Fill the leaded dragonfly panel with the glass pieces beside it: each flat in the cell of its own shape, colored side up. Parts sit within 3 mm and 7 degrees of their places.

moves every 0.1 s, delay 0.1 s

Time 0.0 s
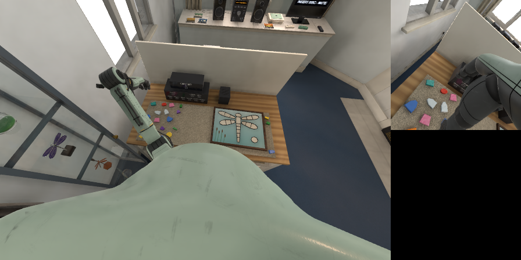C562 R416648385500600500511500599115t519487648i527625649m505626650r484626645e460640298

hold
Rm500498500
Ri497500500m500477498r500488501
Ri495500500m501448482r500451492
Ri493500499m502437455r502430465
Rm502456450r503443438
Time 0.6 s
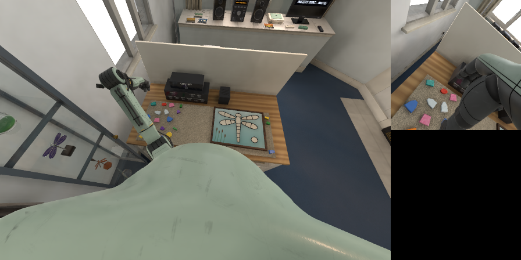C562 R416648385500600500511500599105t519487648i524625649m505597645r484605646e460640298

Rm502482466r503475446
hold
Rm500498492r500500492
Ri500501500m500500495
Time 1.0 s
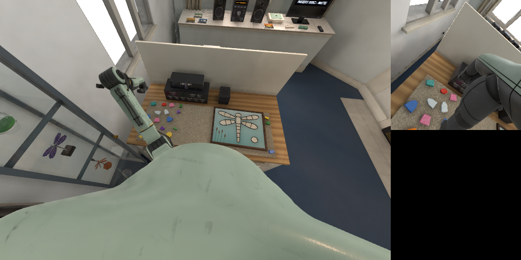C562 R416648385500600500511500599081t520487647i520621650m508553596r486549584e460640298

R501505502500501500500t500503501i500497500
R503513504500502500500t500507501i500493500m500500499
R505529508500503500500t500510501i500491500
R506545512500505500500t500511500i500491500
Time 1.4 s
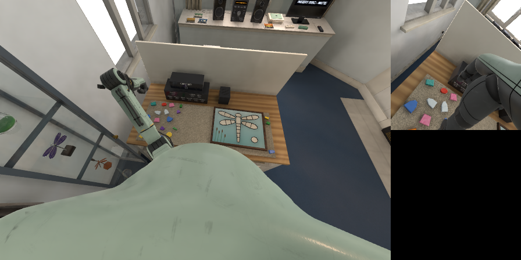C562 R417650386500600500513500599075t520490648i520616650m508553590r486549580e461640298

R508556513500506500500t500510500i500490500
R508559514501506500500t500510500i500490500
R508561513501507500500t500510500i500490500
R507561513501507501500t500511500i500490500
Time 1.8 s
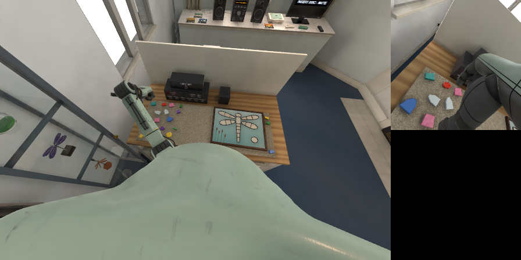C562 R420673391501600499521501598055t520504649i520604650m508552590r486549580e465644295

R507559512501505501500t500511500i500489500
R507555510501505500500t500510500i500495500
R505543508501504500500t500509500i500495500
R502527505t500501500i500496500
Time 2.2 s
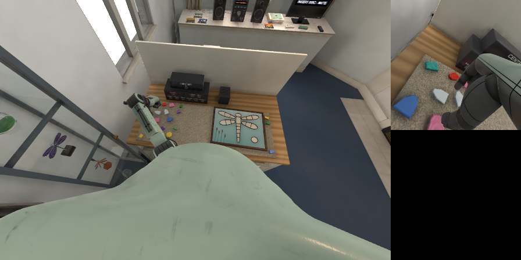C562 R423699397500600499530501595035t520518649i520592650m508552590r486549580e466644296

R501513502t500503499i500491499m500500497r500500497
R501504500501501500500t500501500i500499500m500501500r500499500
Rt500501500i499500500m500500501r500500501
Rt500502500i500503500
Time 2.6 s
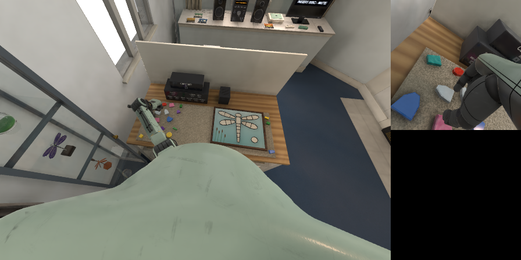C562 R423707398500600499531500595028t520522648i520586650m508552588r487548578e466644297

Ri500501500
R499502505t500501500
R499504512501499501500
R499507515
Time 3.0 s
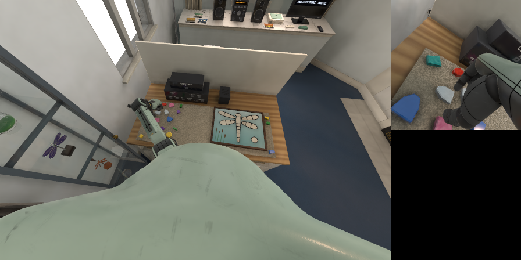C562 R423707400500600500532500595028t520523648i520589650m508552590r486548580e466643298

R499512513500499500500
R499513508500499500500
R499514503
R500511500t500503500i500497500
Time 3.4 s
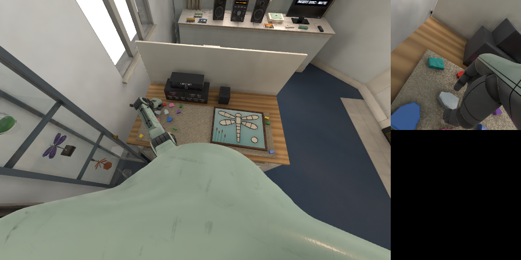C562 R423712404500600500530500595028t520523649i520589650m508552590r486548580e464638303

R500507500t500507500i500493500
R500503500t499510500i500490500
R500501500t500511500i501490500
Rt500502499i500496499m500500499r500500499
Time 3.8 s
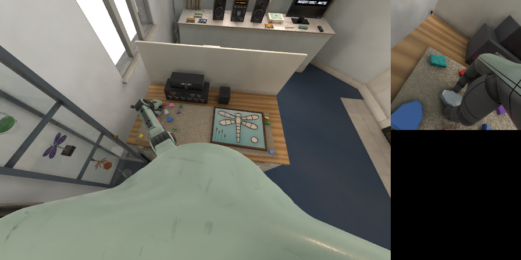C562 R422715404500600500530500595017t519531649i520582650m508552590r486548580e463638304

Rt501504499i501494498m500500497r500500497
R500499499t501507498i501490497m500500496r500500496
R500494500i501492498m500500496r500500496
R500486500t501509498i501492498m500500496r500500497
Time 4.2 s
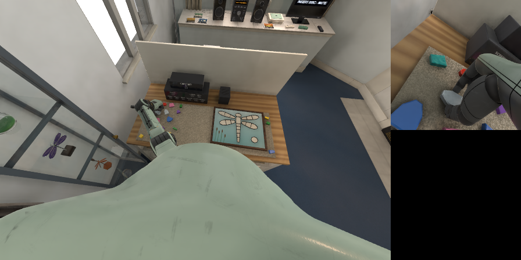C562 R423715404500600500530500595015t520532648i520579649m508552586r486549577e464638303

R500478500m500500496r500500497
R500481500m500500496r500500497
R500491500m500500496r500501497
Rm500500496r500501497
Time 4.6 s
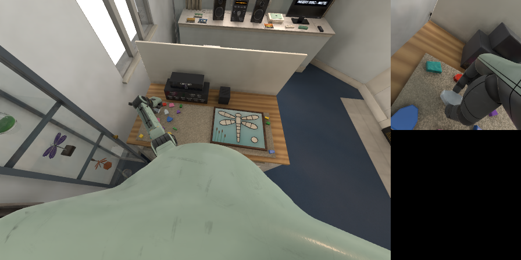C562 R422708404499600501530500595015t520532648i520579649m508553582r487549573e464639302

hold
Rm500501497r500501497
R505496500
R513490500
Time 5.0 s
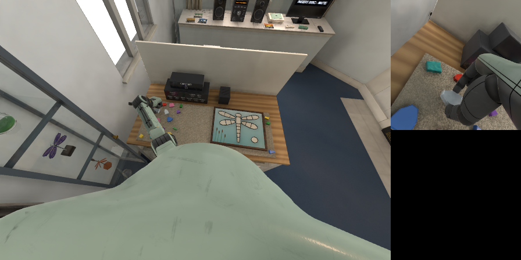C562 R423707404500600500530500595015t520532648i520579649m508553577r486550569e464639302

R531488500500501500500m500501499r500501499
R552489499
R566493498499502500500
R571497499500503500500
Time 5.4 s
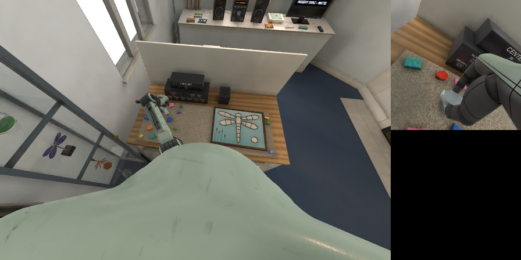C562 R440702404500600500531500595016t520532648i520579649m508554575r486551568e473645298

R571500499
R570500499500502499500
R571500499499503499500
R571501499
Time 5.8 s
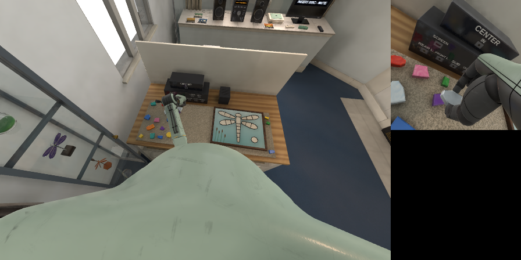C562 R471702404500600500535500594016t520532648i520579649m508554575r486551568e487652292

R570501498500502500500
R570500499500503500500
R570500499500503499500
R571500499500502499500
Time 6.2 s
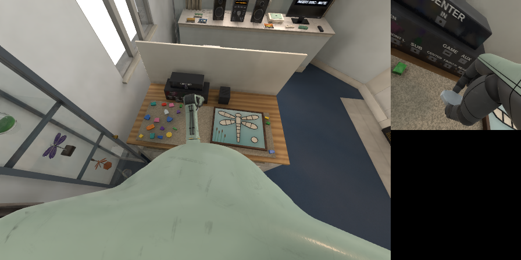C562 R503702404499600500538501593016t520532648i520579649m508554575r486551568e498655289

R570501499500502499500
R571501499500503499500
R567504498
R562507499501502500500
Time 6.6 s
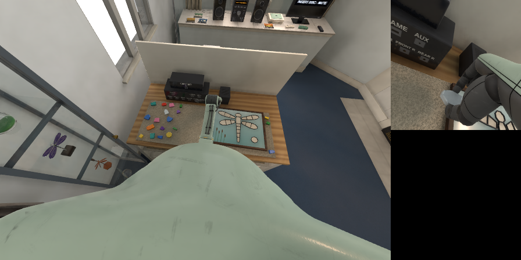C562 R530703403500600499541501591016t520532648i520579649m508554575r486551568e508654290

R547510499
R527511499500502499500
R511508500
hold
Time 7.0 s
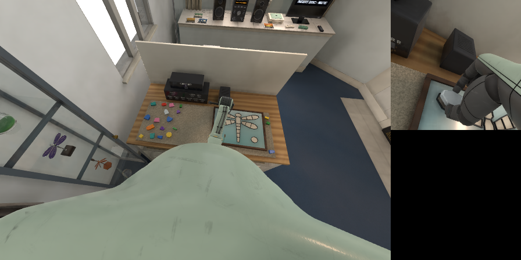C562 R551707403499600500543501590016t520532648i520579649m508554575r486551568e516652292

hold
hold
R500501500
R500504499
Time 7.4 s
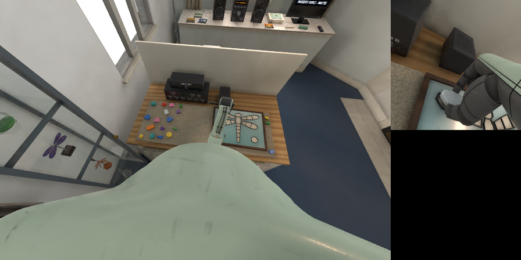C562 R552708403500600500543500590016t520532648i520579649m508554575r486551568e516652292

R500506499500499500500
R500507499
R501506500
R500506500
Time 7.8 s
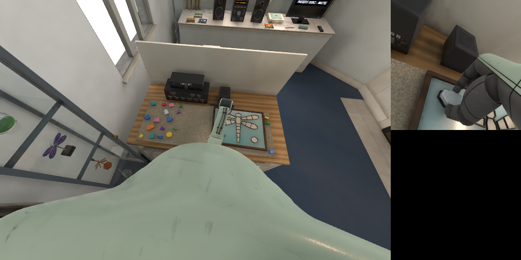C562 R552710402500600500542500591016t520532648i520579649m508554575r486551568e516652292

R500505500
hold
R500502500t500507499i501493499
R500501500t500502500i500498500
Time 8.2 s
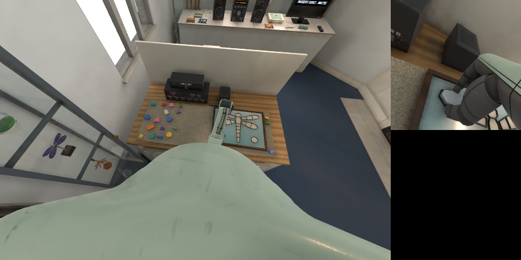C562 R552712403500600500542500591016t520532648i520580649m508554575r486551568e516652292

Rt500499500i500501500
R500500499
Rt500499500i500501500
R500500500t500499500i500501500
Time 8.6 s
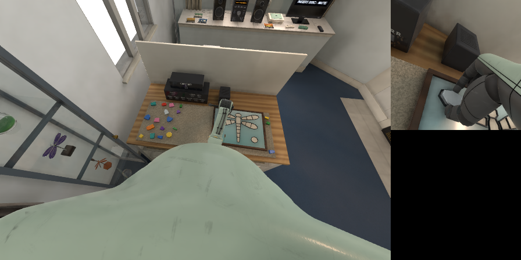C562 R552712402500600500542500591018t520531648i520582650m508554575r486551568e516652292

hold
hold
R500491500
R499483500
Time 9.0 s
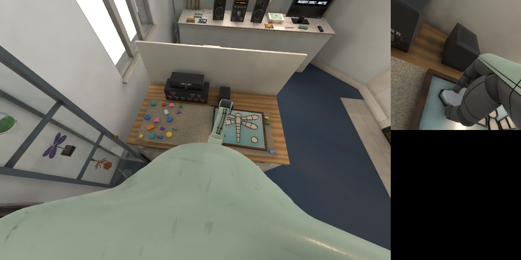C562 R552712402500600500542500591019t519530648i520582650m508554575r486551568e516652292

R493480501500499500500t500499500m500499503r500499502
R484481503500497500500t500498500i500501500m500498508r500499506
R468478506500495500500m500498509r500497508
R451475509500492500500m500499508r500498508
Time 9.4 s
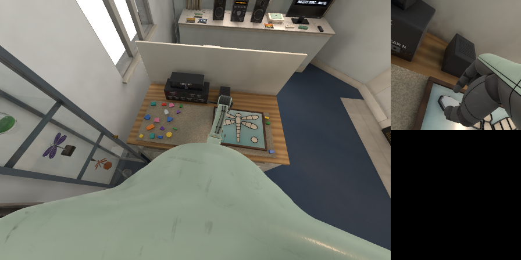C562 R547703403500600500540500592020t519529648i520583650m508552581r486550572e515652292

R441475510500490500500m500500506r500499506
R438477510500490500500i499501500m500500503
R437479510500490501500m500501502
R437480511499489501500m500501502
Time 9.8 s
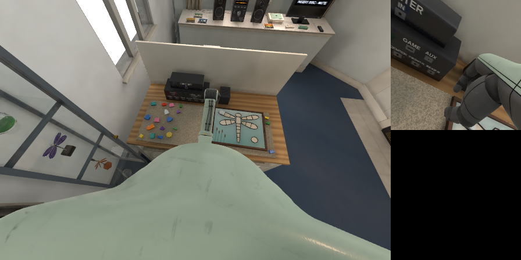C562 R525693407501600501528499596020t519528648i520584650m508552588r486548579e508653293

R437480511499489501500
R436480511500490501500
R436480511500490501500
R437480511500489500500
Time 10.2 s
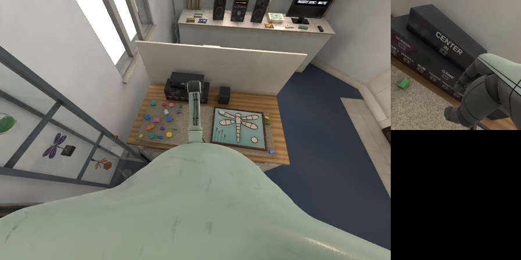C562 R493683412500600500510500599021t519528648i520585650m508553590r486548579e499650298

R437480511500489500500
R437480510500490501500
R437480510500490501500
R437482511500490501500
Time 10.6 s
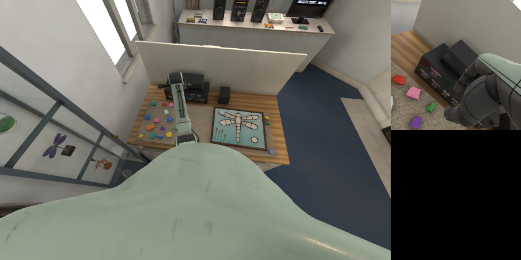C562 R465675417501600500494500600021t519528648i520585650m508553590r486548579e489644305

R440486511500490501500
R446491509500491501500
R463499506500494501500
R481505503501497501500
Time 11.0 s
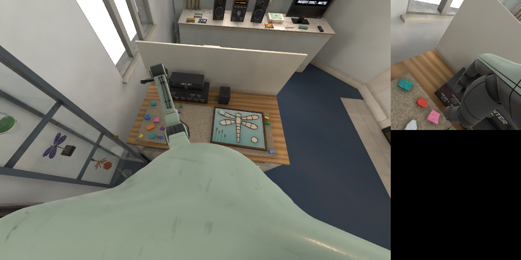C562 R439669421500600499480501598021t519528648i520585650m508553590r486548579e478635313

R493505501
hold
hold
R501500500500499500500
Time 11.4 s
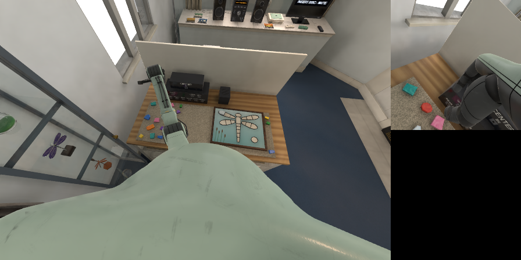C562 R436671421500600500479500598021t519528648i520585650m508553590r486548579e476634314

hold
hold
hold
R500503500e500504500
R500510500e500510500
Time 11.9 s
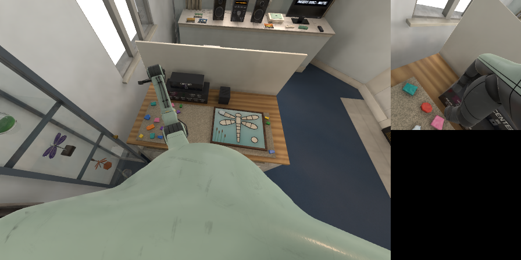C562 R436671421500600500478500598021t519528648i520585650m508553590r486548579e476634314

R500517500e500517500
R500522500e500521499
R500526500e500522499
R500524500e500521499
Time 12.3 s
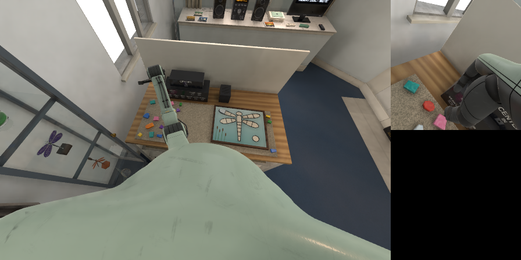C562 R436671421500600500478500598021t519528648i520585650m508553590r486548579e476635314

R501521500e500521499
R501521500e500521499
R500521500e500521499
R500520500e500521500
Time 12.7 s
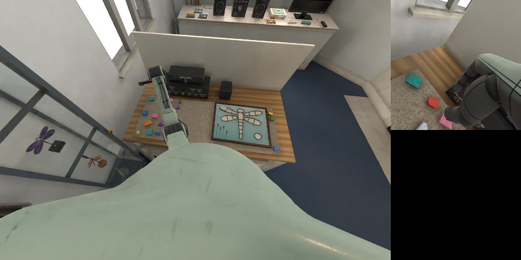C562 R436673421500600500478500598021t519528648i520585650m508553590r486548579e476634314

R500520500e500521500
R500520500e500521500
R500520500e500521500
R500520500e500521500
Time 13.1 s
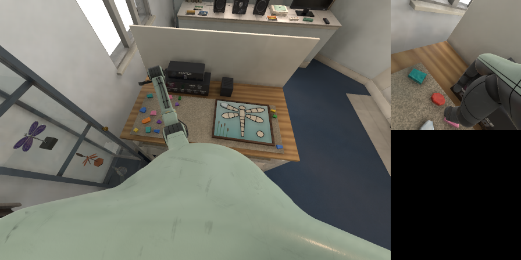C562 R436673421500600500478500598021t519528648i520585650m508553590r486548579e476635314

R500518500e500521500
R500513500e499519501
R500507500
hold
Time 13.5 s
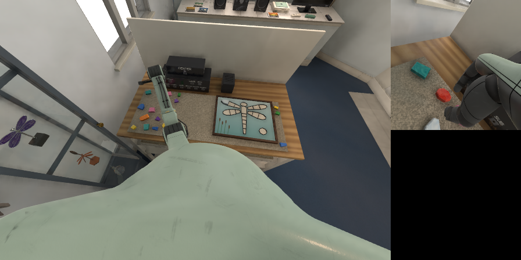C562 R436671421500600500478500598021t519528648i520585650m508553590r486548579e476634314

hold
hold
hold
R496503505500501500500
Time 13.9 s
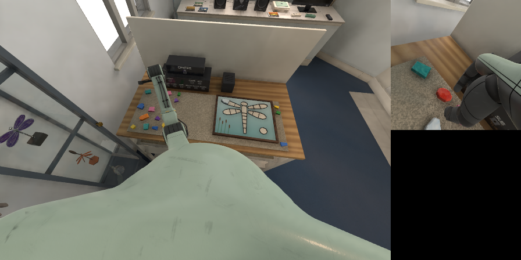C562 R436671422500600500478500598021t519528648i520585650m508553590r486548579e476634314

R492507510
R491512511500501500500
R493516508
R496516504
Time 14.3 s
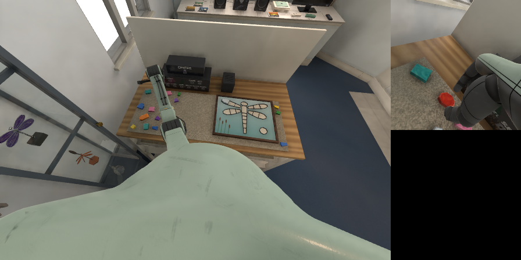C562 R433675425500600499479500598021t519528648i520585650m508553590r486548579e474631317

R499513501t500501500i500499500
R500510500t500505500i500496500
R500506500t500508500i501492500
R500503500t500509500i501490500
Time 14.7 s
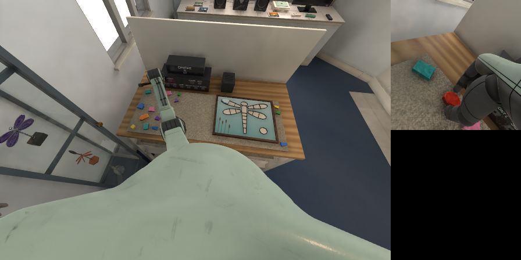C562 R433680426500600500479500598019t519530648i520584650m508553590r486548579e474630317

Rt500502500i500497500m500500499
Rt501504498i501494498m500500497r500500498
Rt501508497i502490497m500499496r500500496
R500498499t501508498m500500496
